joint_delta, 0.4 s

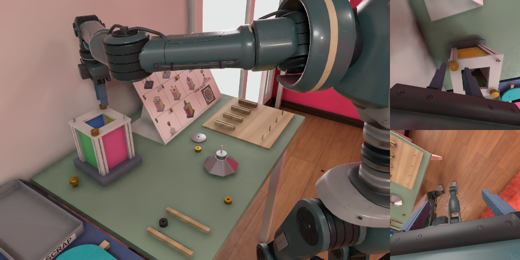R joints 92 52 -62 120 -73 115 -109, 357 -215 383, 0 0 -100, 0 -100 0, 110. L joints 52 82 -53 64 -94 87 -88, 379 652 192, 0 0 -100, -93 -37 0, 36. Torso joints 456. Base. Camera -458 493 614, 82 -12 -55, -15 -99 0

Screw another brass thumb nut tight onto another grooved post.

L479543497592531490647500 B500500500
